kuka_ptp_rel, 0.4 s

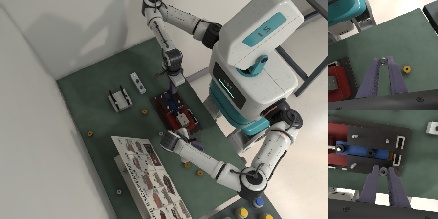R joints 104 58 -93 141 102 -90 84, 283 -200 953, 0 0 -100, -2 -100 0, 19. L joints 106 25 -104 93 -52 103 50, 341 133 980, -51 15 -85, 28 96 0, 18. Torso joints 339. Base. Camera 633 356 2118, -20 -37 -91, -87 50 -1

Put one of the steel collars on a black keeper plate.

R: PTP_REL {A1 -0.56, A2 0.03, A3 -0.39, A4 0.16, A5 -0.86, A6 0.34, A7 0.07}
R: GRIP(0.0)
L: GRIP(0.0)
